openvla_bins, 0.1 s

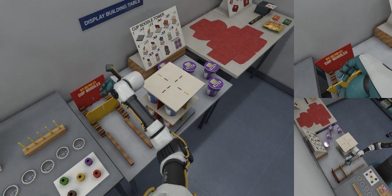R -212 -29 847, -73 55 40, -5 -63 77, 14, tips 15 33 123, 24 62 125, 6 61 125, -10 40 65, -21 39 59. Base. Camera 975, 0 -60 -80

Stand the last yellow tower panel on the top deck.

125 131 134 139 129 119 44 128 128 128 128 128 128 128 128 128 128 128 128 128 128 128 128 128 128
